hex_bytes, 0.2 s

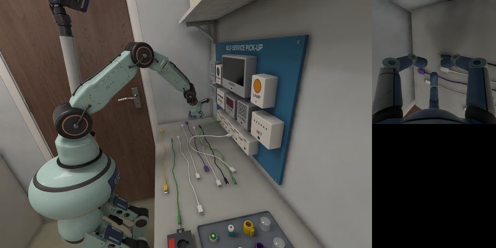R 46 450 1098, 20 84 50, -31 54 -78, 30, tips 0 -23 133, 20 12 132, -20 12 133. Base. Camera 539, -4 42 91, 100 9 0

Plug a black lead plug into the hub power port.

7AE81487679273D6A4CA7800800800800800800800800800800800800
